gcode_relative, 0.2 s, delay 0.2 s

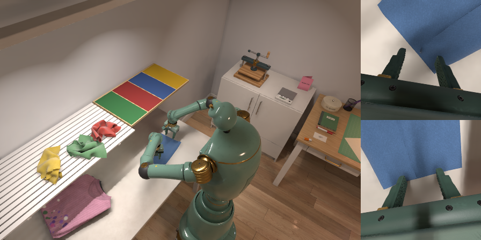R 522 -127 833, 5 6 -100, 100 6 6, 55. L 479 111 833, 2 1 -100, -70 -72 -2, 55. Base. Camera -199 963 2302, 36 -61 -70, -82 -57 8

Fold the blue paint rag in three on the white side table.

T1 G91 G1 X12.1 Y-0.9 Z2.8 A1.9 B0.2 C-7.5 S55.0
T2 G91 G1 X29.4 Y3.4 Z4.5 A-1.8 B-0.1 C2.5 S55.3
